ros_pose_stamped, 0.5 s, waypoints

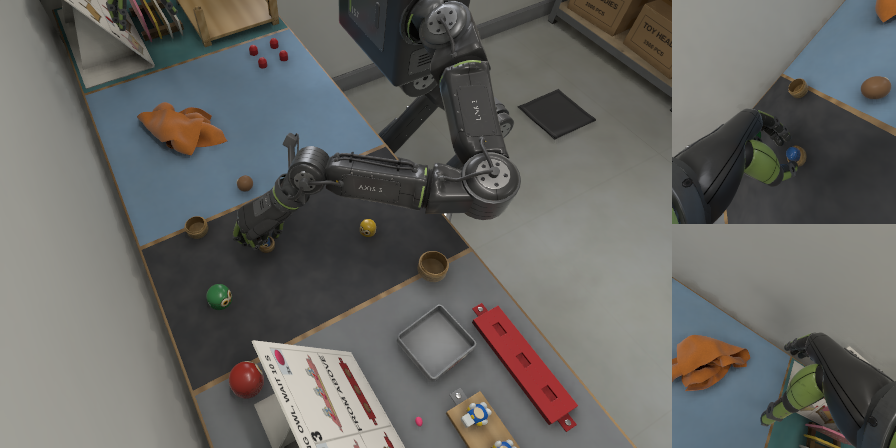R 531 -234 238, 0 0 -100, 100 0 0, 96, tips 15 -12 123, 21 106 124, 4 106 125, -13 107 122, -28 104 102. L 495 301 45, 0 0 -100, -97 26 0, 32, tips 16 -23 124, 24 -70 125, 6 -71 125, -10 -40 66, -21 -39 59. Base. Camera 589 827 851, -25 -50 -83, -89 45 -1
right_pose: {position: {x: 0.5308, y: -0.2337, z: 0.2381}, orientation: {x: -0.707, y: -0.707, z: 0.001, w: 0.001}}
right_gripper: {position: 0.0960}
right_thumb: {thumb_x: 0.0149, thumb_y: -0.0119, thumb_z: 0.1231}
right_index: {index_x: 0.0211, index_y: 0.1056, index_z: 0.1242}
right_middle: {middle_x: 0.0039, middle_y: 0.1062, middle_z: 0.1253}
right_ring: {ring_x: -0.0126, ring_y: 0.1067, ring_z: 0.1216}
right_little: {little_x: -0.0282, little_y: 0.1043, little_z: 0.1022}
left_pose: {position: {x: 0.4951, y: 0.3011, z: 0.0453}, orientation: {x: -0.609, y: 0.793, z: 0.000, w: 0.001}}
left_gripper: {position: 0.0319}
left_thumb: {thumb_x: 0.0156, thumb_y: -0.0235, thumb_z: 0.1241}
left_index: {index_x: 0.0239, index_y: -0.0700, index_z: 0.1253}
left_middle: {middle_x: 0.0061, middle_y: -0.0707, middle_z: 0.1252}
left_ring: {ring_x: -0.0096, ring_y: -0.0401, ring_z: 0.0656}
left_little: {little_x: -0.0212, little_y: -0.0389, little_z: 0.0595}
base: {forward: 0.0000, left: 0.0000, turn_left: 0.000}

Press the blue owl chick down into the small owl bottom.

right_pose: {position: {x: 0.5307, y: -0.2337, z: 0.2380}, orientation: {x: -0.707, y: -0.707, z: 0.001, w: 0.000}}
left_pose: {position: {x: 0.4956, y: 0.3011, z: 0.0331}, orientation: {x: -0.609, y: 0.793, z: 0.000, w: 0.001}}
left_gripper: {position: 0.0304}
left_thumb: {thumb_x: 0.0146, thumb_y: -0.0238, thumb_z: 0.1247}
left_index: {index_x: 0.0234, index_y: -0.0695, index_z: 0.1258}
left_middle: {middle_x: 0.0061, middle_y: -0.0692, middle_z: 0.1257}
left_ring: {ring_x: -0.0099, ring_y: -0.0402, ring_z: 0.0662}
left_little: {little_x: -0.0214, little_y: -0.0395, little_z: 0.0595}
base: {forward: -0.0001, left: 0.0001, turn_left: 0.000}
